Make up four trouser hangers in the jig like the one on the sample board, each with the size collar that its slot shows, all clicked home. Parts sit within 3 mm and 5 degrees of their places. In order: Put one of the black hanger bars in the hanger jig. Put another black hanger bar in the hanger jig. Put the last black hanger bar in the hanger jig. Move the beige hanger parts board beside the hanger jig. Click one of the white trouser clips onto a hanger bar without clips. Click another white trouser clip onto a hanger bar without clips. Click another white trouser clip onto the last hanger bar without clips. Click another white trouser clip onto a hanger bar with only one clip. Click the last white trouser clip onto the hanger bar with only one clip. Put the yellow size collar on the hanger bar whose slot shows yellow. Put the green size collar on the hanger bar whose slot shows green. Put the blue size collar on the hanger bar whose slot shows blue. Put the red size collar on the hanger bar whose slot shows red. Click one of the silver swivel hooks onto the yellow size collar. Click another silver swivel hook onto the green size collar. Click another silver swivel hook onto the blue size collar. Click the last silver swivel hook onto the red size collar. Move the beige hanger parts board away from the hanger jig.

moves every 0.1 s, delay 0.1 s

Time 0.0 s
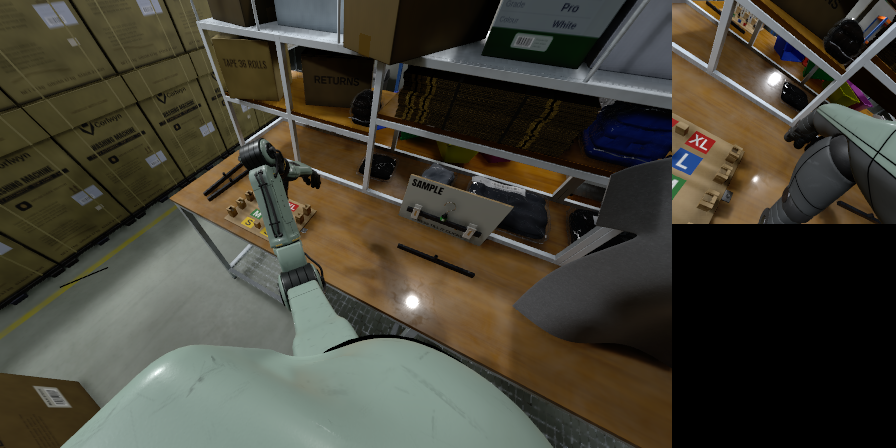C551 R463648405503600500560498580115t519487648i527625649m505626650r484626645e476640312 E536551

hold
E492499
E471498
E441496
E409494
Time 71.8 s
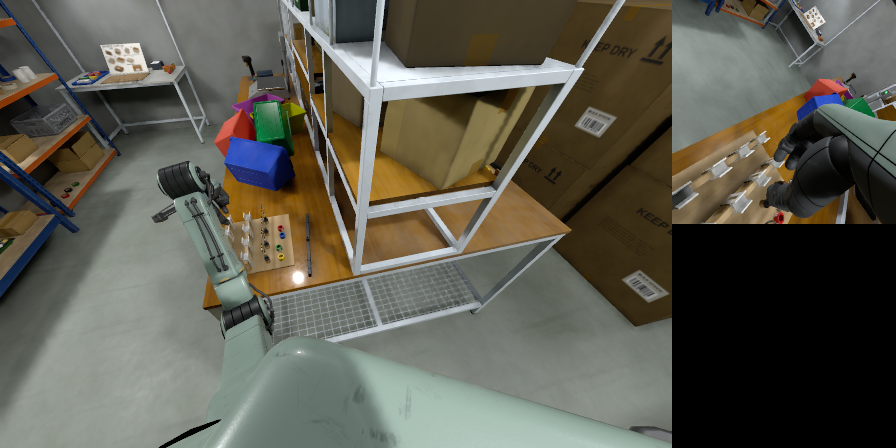C547 R405637382519597514449498586030t519531649i531581650m508581650r487549580e443642302 E425548

B509500559
B509500562
R497501500500499500500 B509500563
B509500561
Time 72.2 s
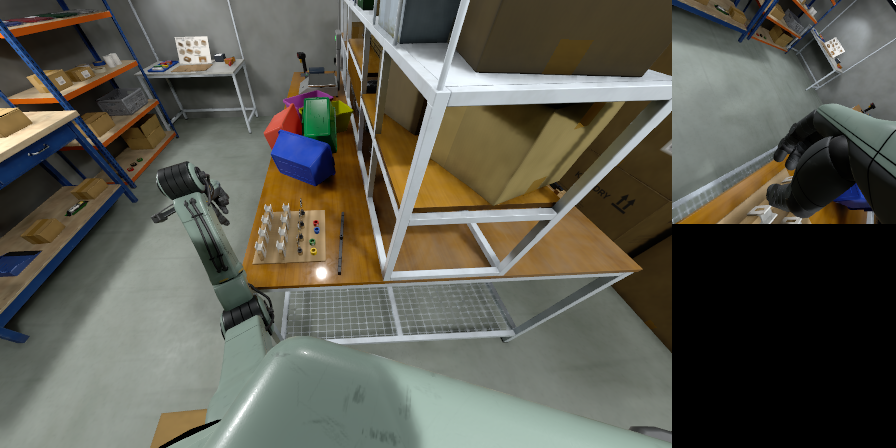C547 R405637382519597514448498585030t519531649i531581650m508581650r487549580e443642302 E425548

B509500557
B508500552
R499501501 B507500546
B506500537
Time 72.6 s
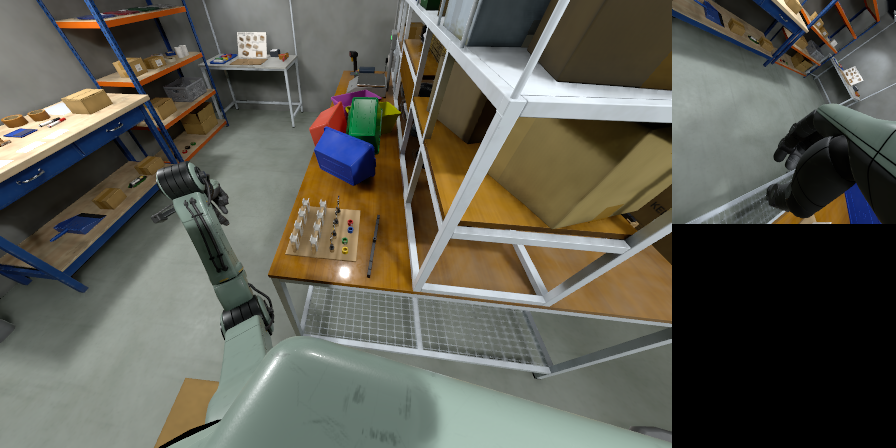C547 R405636382519597514448498585030t519531649i531581650m508581650r487549580e443642302 E425548

R500502501 B505500526
R501502501 B503500516
R501502502500501500500
hold
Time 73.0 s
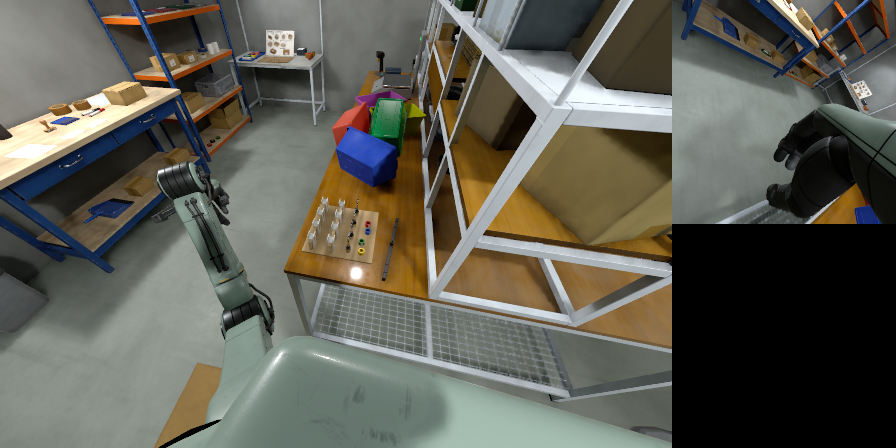C547 R405637382519597514448498586030t519531649i531581650m508581650r487549580e443642302 E425548

hold
hold
hold
hold
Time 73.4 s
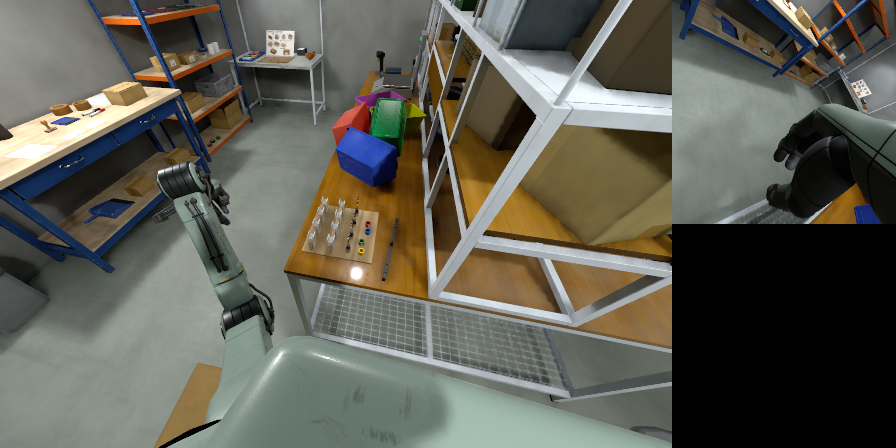C547 R405637382519597514449498586030t519531649i531581650m508581650r487549580e443642302 E425548

R506497505t500502500i500497500m500498500
R515493512500502500500t500501500i500499500m500499500
R525494520501505501500t500506499i499497499m500497499r500500499
R533497525501507501500t500501500i500498500m500498500r500500501
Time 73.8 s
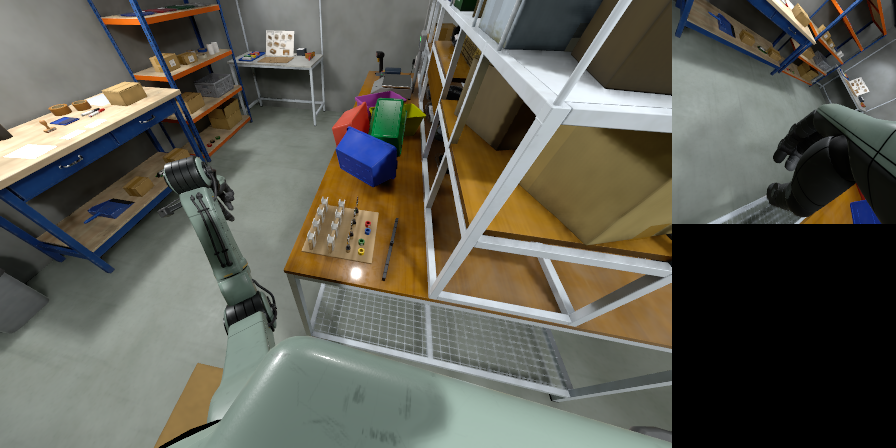C547 R412634387519597514452497587027t519533648i531579650m508579650r487549579e446640305 E425548

R538499527502512502500t500501500i500499500m500499500r500500501
R537501526503516503500t501507498i500496499m500497499r500500498
R533503522503517503500t500500501i500499500m500499500r500500499
R529503517503517503500t500501500i500499500m500499500
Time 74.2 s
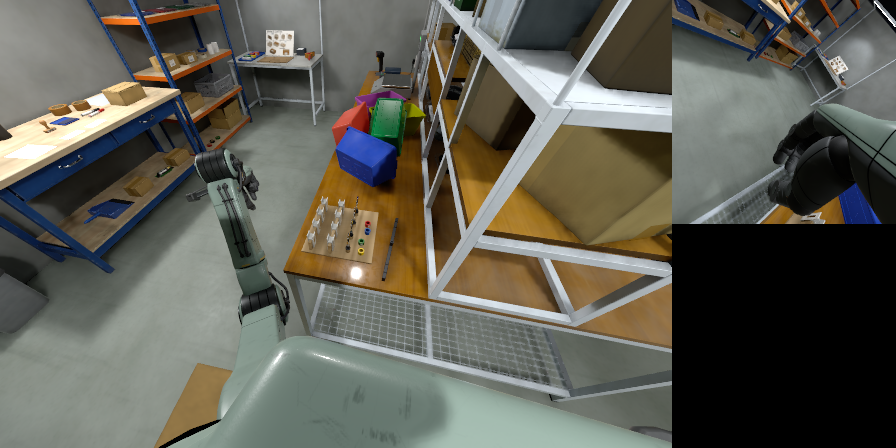C547 R428634398518598513472493596019t520538648i530575649m508577649r487549578e452640309 E425548

R528504513503517502500t500506498i500497499m500497499r500500498
R529505511503518502500t500499500i500501500m500500501r500500501
R528506510503518503500m500501501
R528506510503517503500
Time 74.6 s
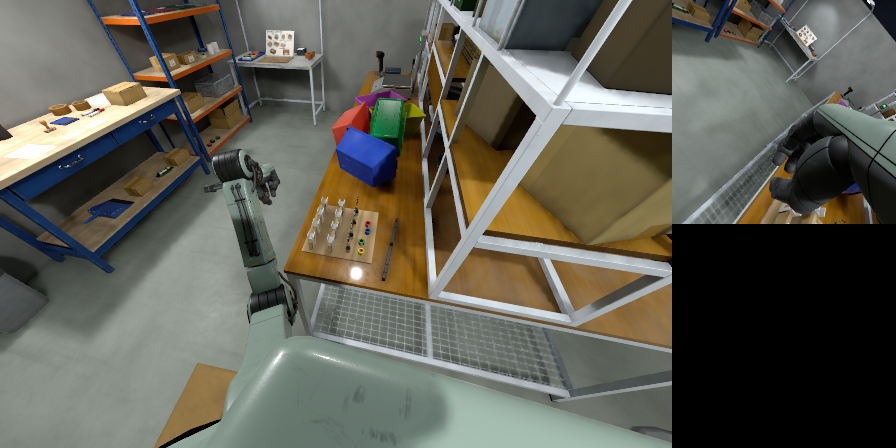C547 R442635404516598512499488599020t520538648i531576649m508576650r487548579e456641309 E425548

R529506509503517502500
R529507507502518502500
R529507506502518503500
R530508505503517502500
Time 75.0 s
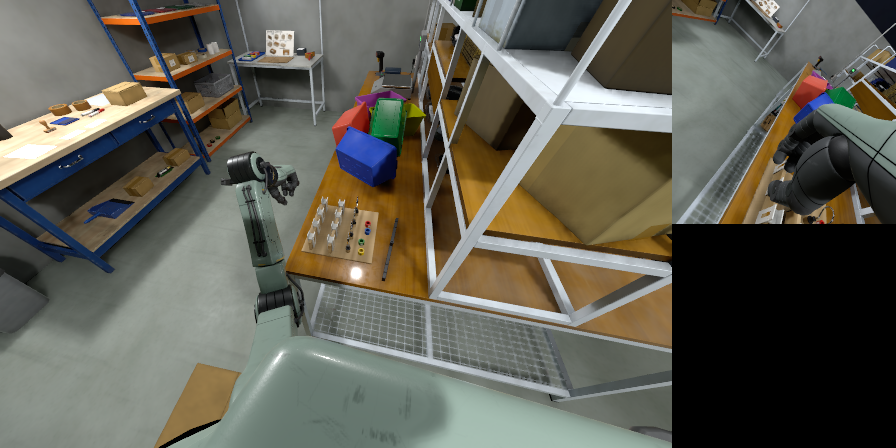C547 R455637407514598511527485595022t520536648i531577650m508577650r487548580e460642309 E425548

R532507503503517502500
R532506502502517503500
R532506502502517503500
R532507502503518502500
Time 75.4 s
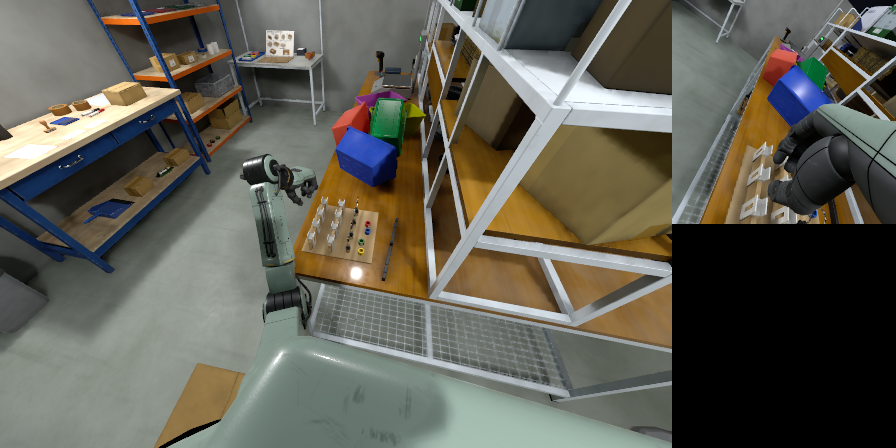C547 R471640409513599511552484584022t520536648i531577650m508577650r487548580e465643309 E425548

R530507500503518502500
R530508498502517502500
R529509497502517502500
R529509497502518503500
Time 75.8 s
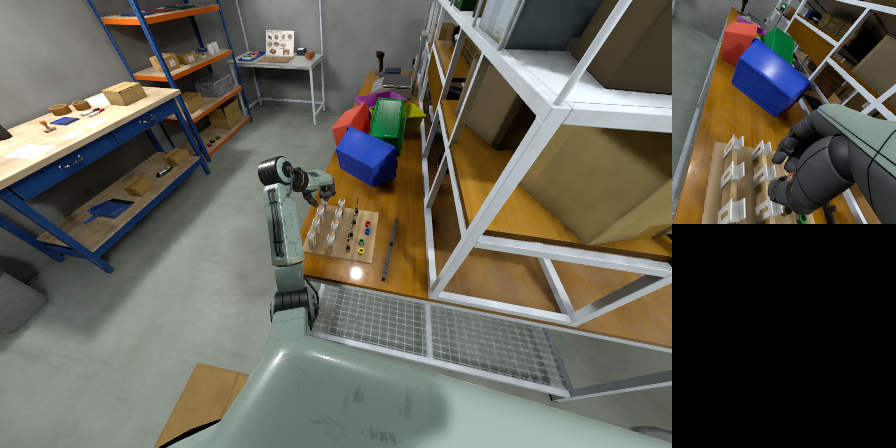C547 R485643408512599512573483566022t520536648i531577650m508577650r487548580e469644309 E425548

R529509496502518503500
R530509495503517502500
R529509493503517502500
R528509493502517503500
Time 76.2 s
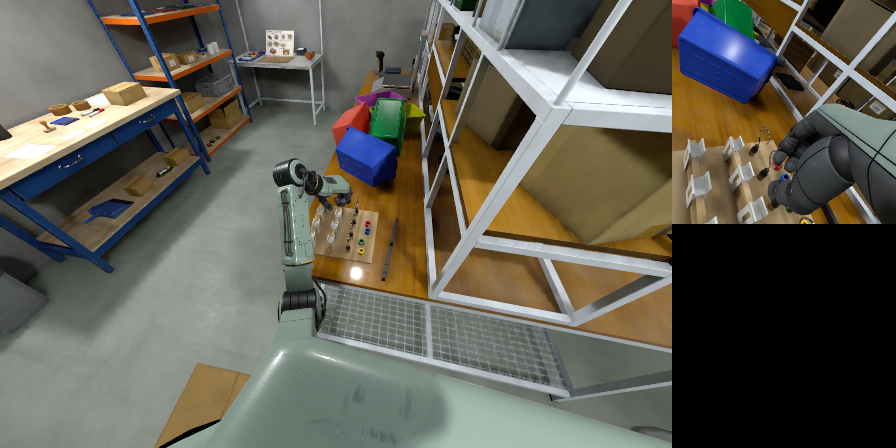C547 R499646406510599513589485543022t520536648i531577650m508577650r487548580e473644309 E425548

R528509493502518503500
R528510492502518502500
R528511490502517502500
R528511489502517503500
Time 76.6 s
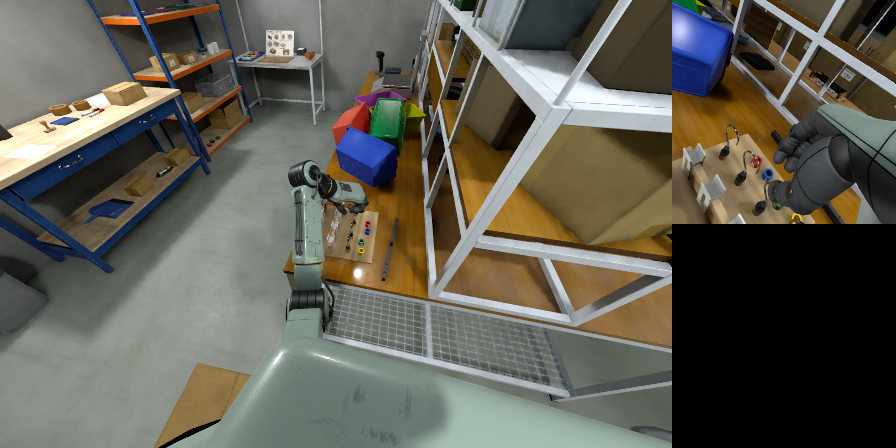C547 R512650402509599514598488517022t520536648i531577650m508577650r487548580e478644309 E425548

R528510488502517503500
R527510488502518503500
R528511488502518502500
R531513486502517502500
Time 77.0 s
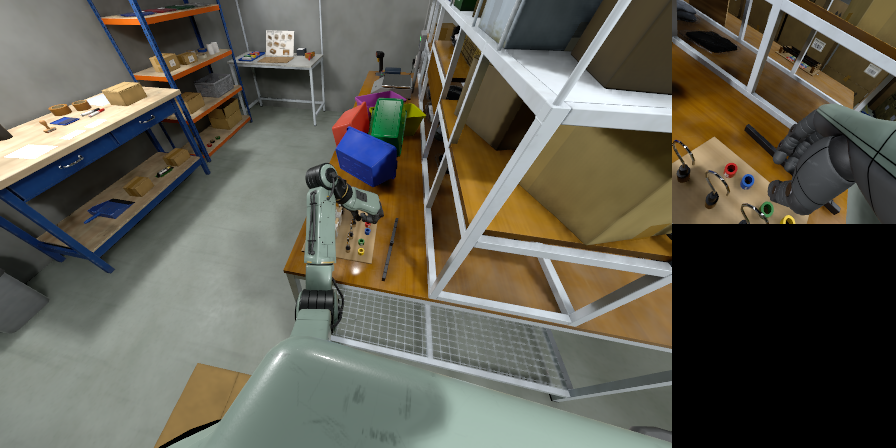C547 R526654396509598516599493489022t520536648i531577650m508577650r487548580e483644309 E425548

R535518483502516503500
R536522481502515503500
R532524483502511501500
R525525486501506500500
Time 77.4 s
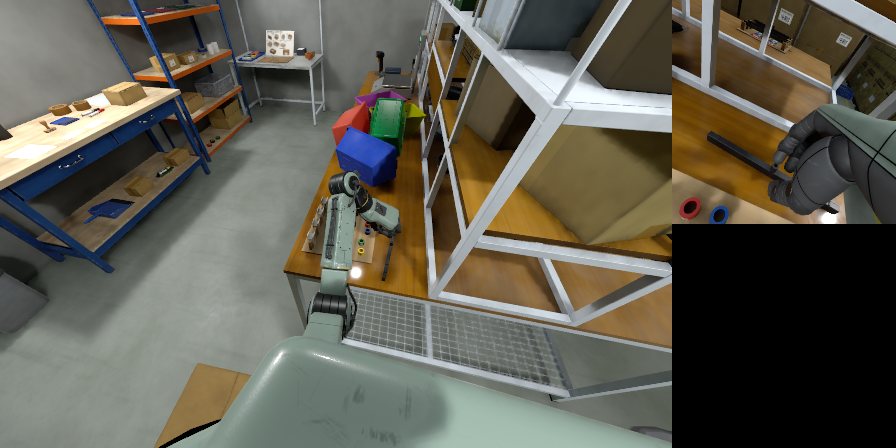C547 R542663388508598518595498468022t520536648i531577650m508577650r487548580e491647306 E425548

R515523491500503500500
R506521496
R500513499
hold
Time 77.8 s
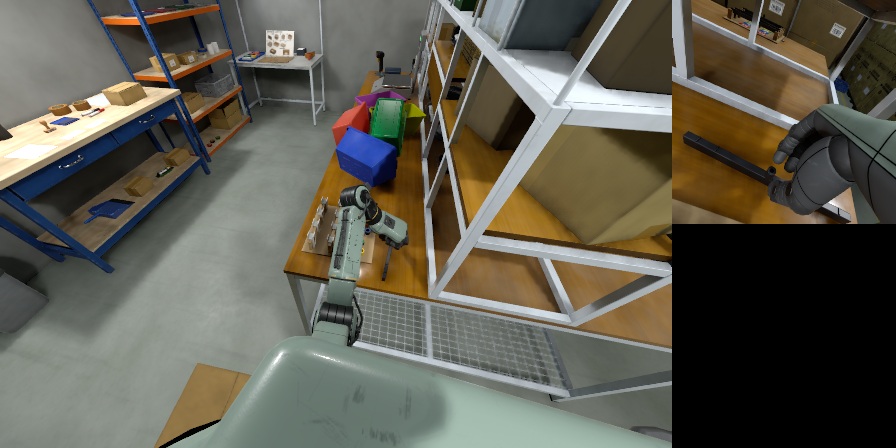C547 R547671386509598517594498465022t520536648i531577650m508577650r487548580e492650302 E425548

hold
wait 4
R499502501
hold
hold
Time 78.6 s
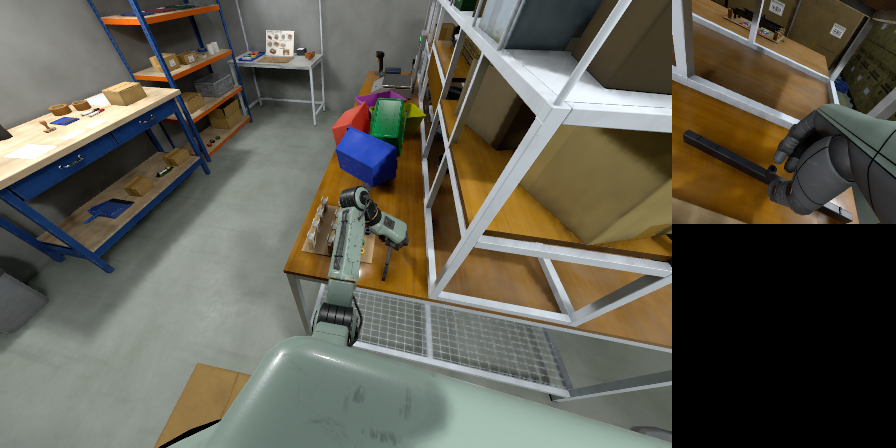C547 R546671386509598517594498465022t520536648i531577650m508577650r487548580e492650302 E425548

R498501500
hold
R502502502
R508504505
R509505505500500501500
